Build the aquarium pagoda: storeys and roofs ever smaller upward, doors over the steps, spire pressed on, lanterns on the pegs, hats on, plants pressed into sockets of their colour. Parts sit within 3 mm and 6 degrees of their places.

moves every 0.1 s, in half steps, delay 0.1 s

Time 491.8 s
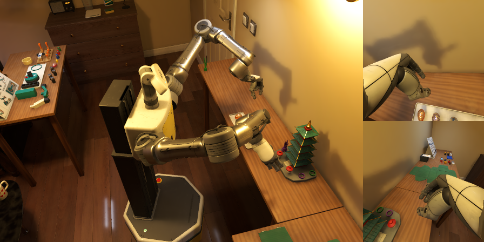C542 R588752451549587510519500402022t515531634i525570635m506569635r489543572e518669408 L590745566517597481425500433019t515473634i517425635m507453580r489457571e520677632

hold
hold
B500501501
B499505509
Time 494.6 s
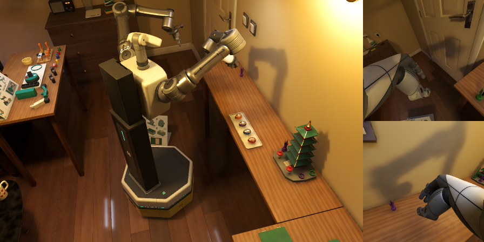C542 R564752666524587544588500452022t515531634i525570635m506569635r489543572e553669579 L477745740526597501503500400019t515473634i517425635m507453580r489457571e385677728

B508526543
B505517529
B503508514
hold
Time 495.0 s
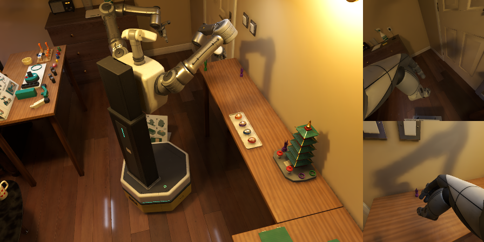C542 R550752691519587546593500462022t515531634i525570635m506569635r489543572e548669607 L455745755526597504515500401019t515473634i517425635m507453580r489457571e362676733

hold
R501500498500500500500
hold
hold
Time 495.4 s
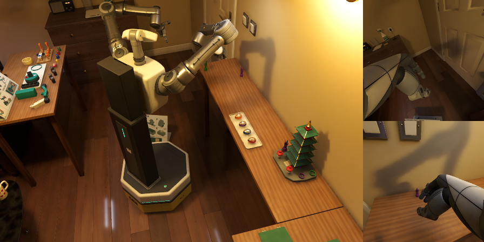C542 R550752690519587546593500462022t515531634i525570635m506569635r489543572e548669609 L455745754525597504515500401019t515473634i517425635m507453580r489457571e361677733

hold
hold
hold
Rt499497501i500504501m500498499
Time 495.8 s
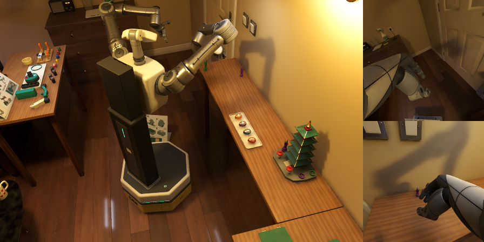C542 R550752691519587546593500462022t515531634i525570635m506569635r489543572e548669609 L455745755526597504515500401019t515473634i517425635m507453580r489457571e361677733

Rt498486503i499517504m499487489
Rt495472502i497529502m499480470
Rt495467499i494533498m500482457
Rt496473497i494524496m501492462
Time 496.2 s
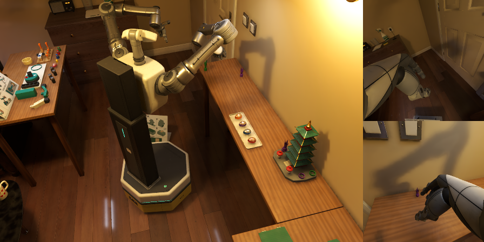C542 R550752691519587546593500462046t512510637i523594638m505551611r489543572e548669609 L455745755526597504515500401019t515473634i517425635m507453580r489457571e361677733

Ri494512497m501498482
Rm501499493
Rm500500496
Rt500501500i499496501
